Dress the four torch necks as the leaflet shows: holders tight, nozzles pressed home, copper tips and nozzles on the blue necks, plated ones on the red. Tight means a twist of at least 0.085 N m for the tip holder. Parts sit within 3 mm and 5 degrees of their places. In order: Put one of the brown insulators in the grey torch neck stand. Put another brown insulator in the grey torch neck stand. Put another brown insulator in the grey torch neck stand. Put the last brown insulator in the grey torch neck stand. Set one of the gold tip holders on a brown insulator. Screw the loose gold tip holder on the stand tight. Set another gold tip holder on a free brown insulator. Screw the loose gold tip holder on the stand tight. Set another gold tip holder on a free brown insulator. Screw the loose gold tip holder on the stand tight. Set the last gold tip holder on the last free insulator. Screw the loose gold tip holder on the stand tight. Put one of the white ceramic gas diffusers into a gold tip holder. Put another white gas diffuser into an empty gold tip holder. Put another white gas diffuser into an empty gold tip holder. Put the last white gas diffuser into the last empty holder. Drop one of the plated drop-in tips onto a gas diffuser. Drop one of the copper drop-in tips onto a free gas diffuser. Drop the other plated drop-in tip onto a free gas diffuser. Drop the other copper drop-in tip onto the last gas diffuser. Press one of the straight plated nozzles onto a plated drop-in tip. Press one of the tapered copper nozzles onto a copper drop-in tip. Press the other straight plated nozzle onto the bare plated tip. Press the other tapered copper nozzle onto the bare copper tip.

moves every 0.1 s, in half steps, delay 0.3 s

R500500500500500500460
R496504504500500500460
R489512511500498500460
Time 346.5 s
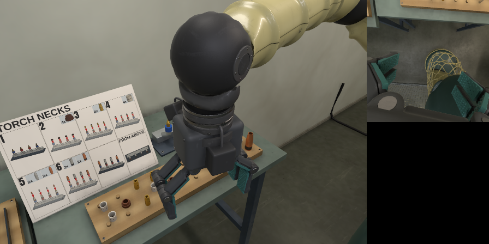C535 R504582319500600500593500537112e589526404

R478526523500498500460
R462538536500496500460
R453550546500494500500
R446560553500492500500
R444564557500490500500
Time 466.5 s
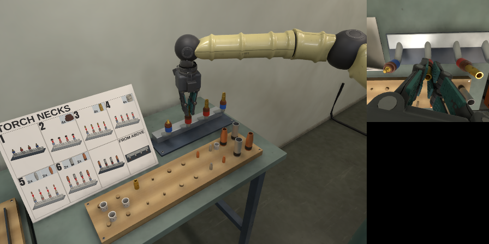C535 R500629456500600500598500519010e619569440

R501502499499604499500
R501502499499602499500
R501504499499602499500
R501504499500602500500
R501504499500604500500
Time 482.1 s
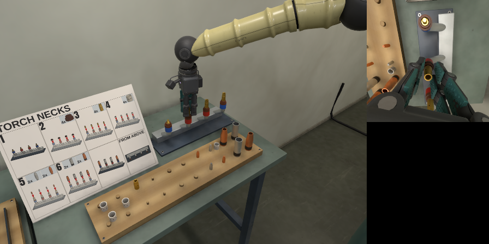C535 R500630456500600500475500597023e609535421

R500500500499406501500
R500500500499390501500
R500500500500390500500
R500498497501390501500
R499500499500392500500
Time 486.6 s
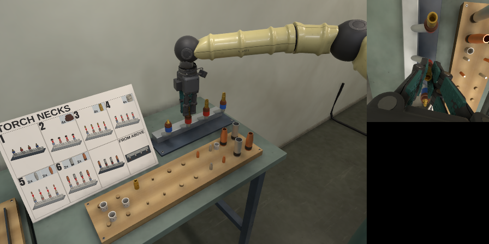C535 R500630456500600500528500404011e618562437

R501500499500604500500
R501500499500606500500
R501500499500606500500
R501502499500606500500
R501502499500608500500
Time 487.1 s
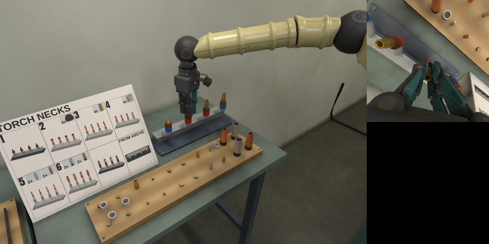C535 R500630456500600500436500423011e617555435

R501502499500608500500
R501502499500610500500
R501502499499612499500
R501502499499610499500
R501502499499610499500
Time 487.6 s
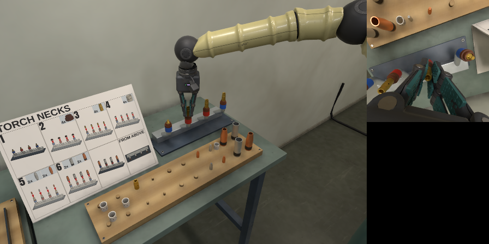C535 R500630456500600500401500512011e615547430

R501502499500604497500
R503502500501594499500
R501502499501568499500
R503502500500532500512
R503502500499510499500
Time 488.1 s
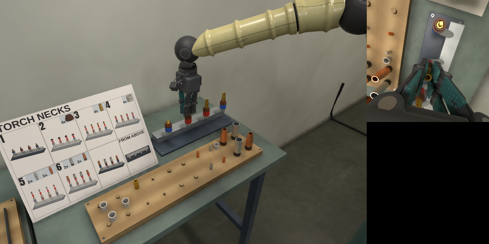C535 R500630456500600500454500589011e611538424

hold
hold
hold
hold
R499500499500500500486
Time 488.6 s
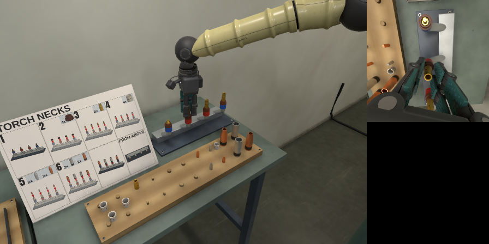C535 R500630456500600500475500597023e609535422

hold
hold
hold
hold
R501498499500472500500
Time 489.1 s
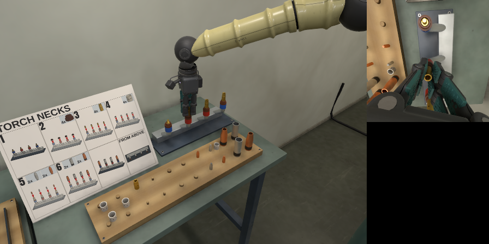C535 R500630456500600500475500597013e609535422

R501498499500428500497
R501498499500426500500
R501500499500462500518
hold
hold
